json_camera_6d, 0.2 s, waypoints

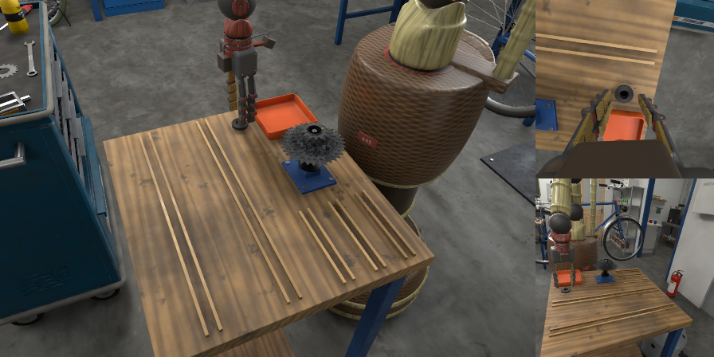R -71 -175 1032, -3 70 71, -55 -61 58, 55. Base. Camera 668, 3 -70 -71
{"arm": {"position": [-0.071, -0.175, 1.032], "rotation": [-0.835, 0.374, -0.403, -0.549, -0.606, 0.576], "gripper": 0.055}, "base": [0.000, 0.000, 0.000]}

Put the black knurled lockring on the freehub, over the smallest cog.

{"arm": {"position": [-0.069, -0.173, 1.031], "rotation": [-0.842, 0.364, -0.398, -0.539, -0.610, 0.581], "gripper": 0.055}, "base": [0.000, 0.001, 0.000]}
